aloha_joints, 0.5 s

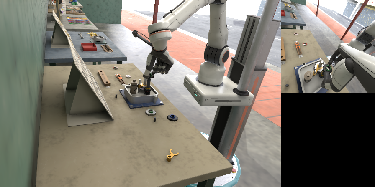R joints -34 19 101 -56 112 137, 481 150 131, 20 -12 -97, -65 -76 -4, 21, tips 24 38 155, 24 96 157, 9 64 89, -14 62 79, -31 60 72. Torso joints 463. Base. Camera 723 1122 534, -18 -87 -45, -98 16 9
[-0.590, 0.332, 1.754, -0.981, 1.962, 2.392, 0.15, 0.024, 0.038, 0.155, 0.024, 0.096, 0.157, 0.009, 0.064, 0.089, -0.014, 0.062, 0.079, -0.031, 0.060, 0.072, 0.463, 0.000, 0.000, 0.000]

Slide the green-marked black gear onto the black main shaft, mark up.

[-0.606, 0.359, 1.748, -1.001, 1.964, 2.440, 0.04, 0.024, 0.057, 0.147, 0.027, 0.078, 0.149, 0.009, 0.064, 0.089, -0.014, 0.061, 0.079, -0.031, 0.059, 0.071, 0.463, 0.000, 0.000, 0.000]
